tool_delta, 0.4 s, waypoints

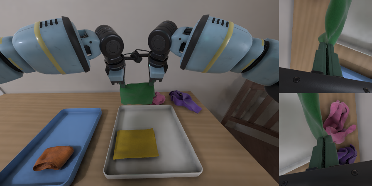R 57 195 408, -6 90 44, -2 -44 90, 2. L -81 205 405, 5 90 44, 1 44 -90, 2. Base. Head 0 32. Camera 1176, 0 53 85, 100 0 0

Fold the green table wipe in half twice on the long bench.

R500500500500500500498 L500500500500500500498 B500506500
